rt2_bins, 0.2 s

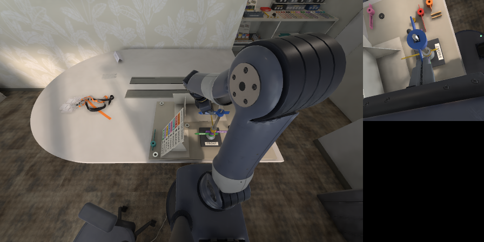R 408 -6 313, 1 -50 -87, -100 0 0, 2. Base. Head 0 56. Camera 12 154 818, 56 0 -83, 0 -100 0

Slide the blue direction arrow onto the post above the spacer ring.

0 128 128 124 128 128 128 255 128 128 128 128 128
